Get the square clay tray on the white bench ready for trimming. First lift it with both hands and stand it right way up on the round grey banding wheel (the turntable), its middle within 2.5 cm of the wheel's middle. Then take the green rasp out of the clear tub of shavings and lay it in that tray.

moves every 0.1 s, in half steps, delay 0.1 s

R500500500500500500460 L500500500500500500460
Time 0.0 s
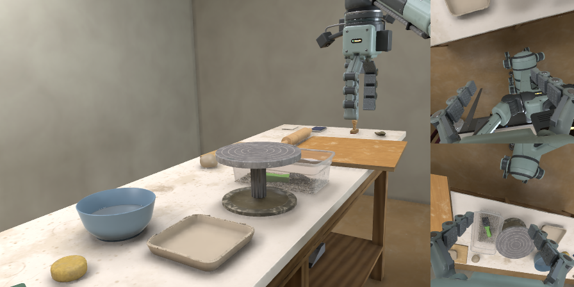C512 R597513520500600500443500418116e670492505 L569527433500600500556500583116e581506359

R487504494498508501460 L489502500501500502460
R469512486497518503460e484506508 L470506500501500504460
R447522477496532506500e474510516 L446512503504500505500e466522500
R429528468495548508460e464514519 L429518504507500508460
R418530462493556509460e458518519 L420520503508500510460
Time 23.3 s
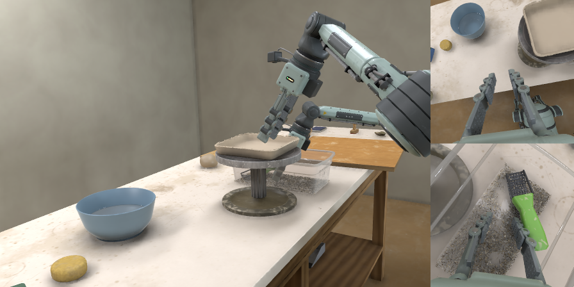C512 R549597570456589510522500598046e660559562 L529539463459587528556500583032e563517367

hold
hold
hold
hold
hold
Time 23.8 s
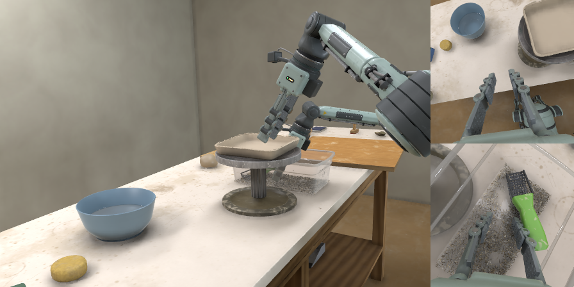C512 R549597570456589510522500598046e660559562 L529539463459587528556500583032e563517367

hold
hold
hold
hold
hold
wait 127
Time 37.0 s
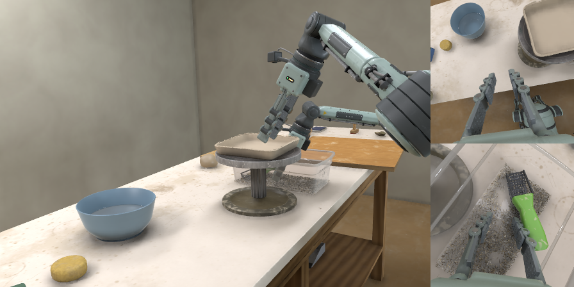C512 R549597570456589510522500598046e660559562 L529539463459587528556500583032e563517367

hold
hold
hold
hold
hold
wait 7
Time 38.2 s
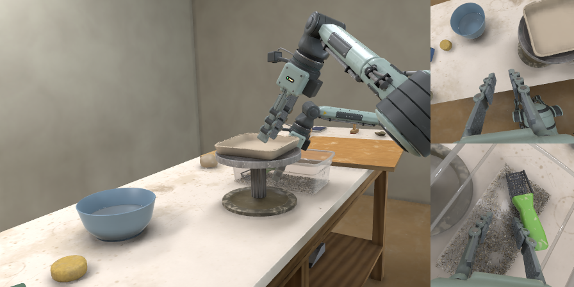C512 R549597570456589510522500598046e660559562 L529539463459587528556500583032e563517367

hold
hold
hold
hold
hold
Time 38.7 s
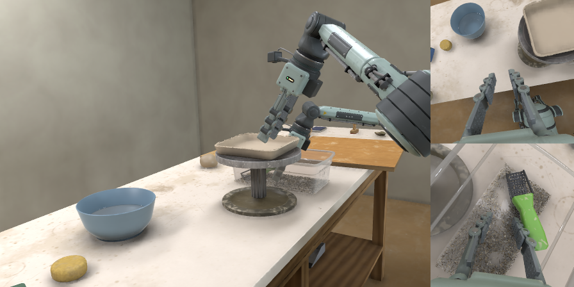C512 R549597570456589510522500598046e660559562 L529539463459587528556500583032e563517367

hold
hold
R501500497
R502498489
R506492481
R512480481
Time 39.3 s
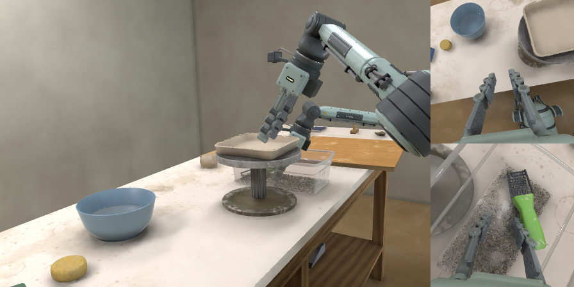C512 R550596569456589510522500598046e660558563 L529539463459587528556500583032e563517367

R516468486
R522454490
R524444496
R517442505501496496500
R504448518503490490500
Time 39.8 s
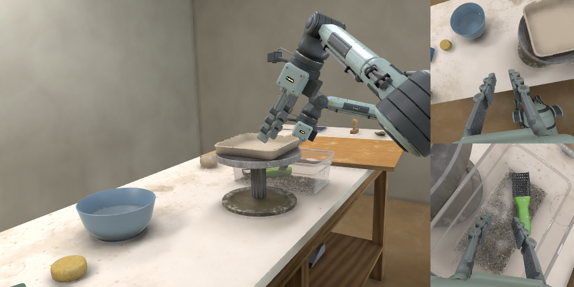C512 R555583566456589510521499598046e663553562 L529539463459587528556500583032e563517367

R487464528503486486500
R475476537505486485500
R472484540507484485500
R472486540507484485500
R476488534506488487500
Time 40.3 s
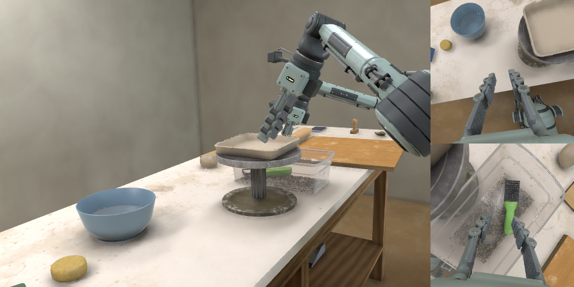C512 R550576575467594508507494600046e647548554 L529539463459587528556500583032e563517367

R482490526505490490500
R490494514
hold
hold
hold
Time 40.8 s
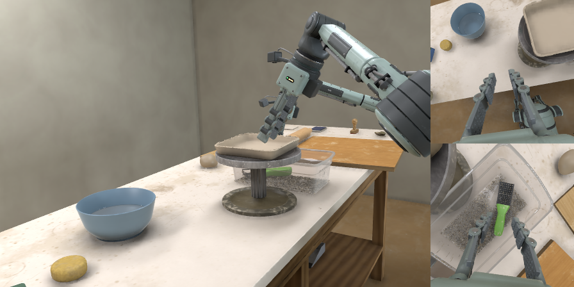C512 R547574579473596508501492600046e640546549 L529539463459587528556500583032e563517367

hold
hold
hold
hold
hold
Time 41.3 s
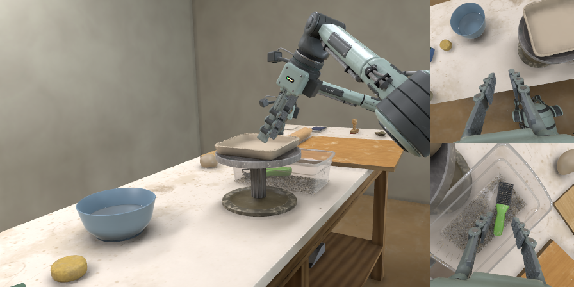C512 R547574579472596509501491600046e640546549 L529539463459587528556500583032e563517367

hold
hold
hold
hold
hold
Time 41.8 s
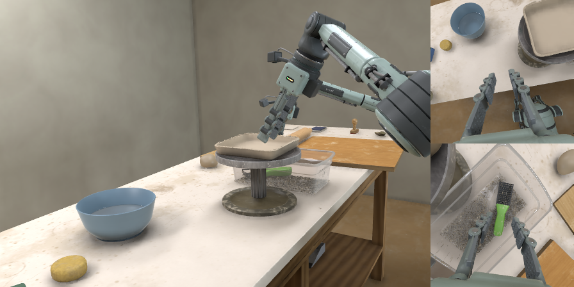C512 R547574579472596509501491600046e640546549 L529539463459587528556500583032e563517367

hold
hold
hold
R499518503503498501494
R497536503
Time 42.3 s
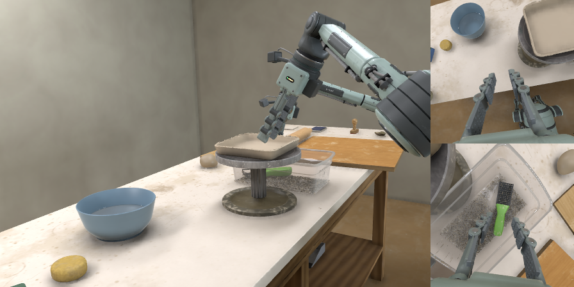C512 R547576579472596509500490600046e641547550 L529539463459587528556500583032e563517367

R497550503503498503500
R497554503504498505504
R497548503503498503500
R499540503503498501500e510512511
R499532503
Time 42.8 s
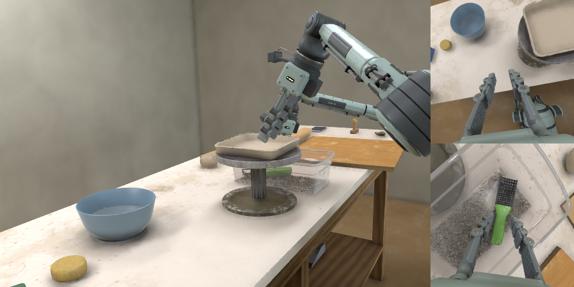C512 R546589580470595512499487599040e645553555 L529539463459587528556500583032e563517367

R501524502
R500522500
R500520500
R501520502
R501518502
